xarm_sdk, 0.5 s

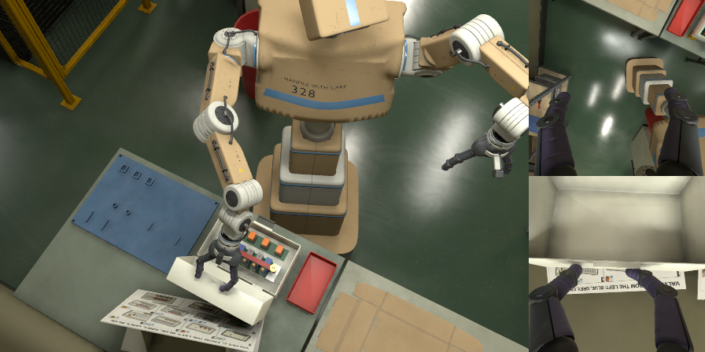R 654 -270 270, 53 -23 -82, 40 92 0, 60, tips 0 -57 146, 0 20 147. L 379 375 517, 0 0 -100, 0 -100 0, 126, tips 0 75 146, 0 -74 147. Base. Camera 1003 -90 1718, -43 -5 -90, -8 100 -1
right.set_servo_cartesian([654.3, -270.4, 269.9, 179.9, 35.2, 156.1])
right.set_gripper_position(405)
right.move_thumb(0.0, -56.7, 146.2)
right.move_index(0.0, 20.0, 147.2)
left.set_servo_cartesian([378.6, 375.0, 516.7, 179.9, 0.1, 0.0])
left.set_gripper_position(850)
left.move_thumb(0.0, 74.5, 146.0)
left.move_index(0.0, -74.1, 146.5)
base.move(0.0, 0.0, 0.0)

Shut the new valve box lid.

right.set_servo_cartesian([598.9, -247.4, 284.7, 180.1, 34.9, 156.3])
right.set_gripper_position(309)
right.move_thumb(0.0, -47.7, 146.2)
right.move_index(0.0, 11.1, 145.6)
left.set_servo_cartesian([378.2, 375.1, 517.0, 179.9, 0.1, 0.0])
base.move(-0.1, 0.1, 0.0)
